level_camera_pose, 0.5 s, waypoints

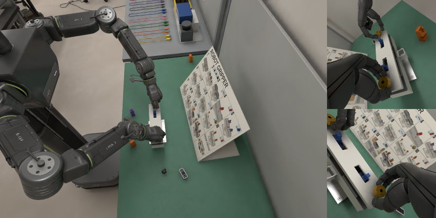R -88 787 369, -1 100 -1, 93 2 38, 24, tips 11 21 104, 20 58 105, 5 58 104, -8 35 47, -18 35 43. L -101 786 564, 0 100 2, -38 -2 92, 25, tips 12 -21 104, 20 -58 105, 6 -58 105, -9 -35 47, -18 -35 43. Base. Camera 912, -5 83 56, 100 7 0
R478697342499600499593502538024t500500500i500500500m500500500r500500500l500500500 L475697391500600502462498592025t500500500i500500500m500500500r500500500l500500500 B500500500

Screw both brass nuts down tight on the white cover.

R479696342499600499554501584024i500501500l501499501 L474696391499600500415499553027t500502500m500499500r500501505l500500503
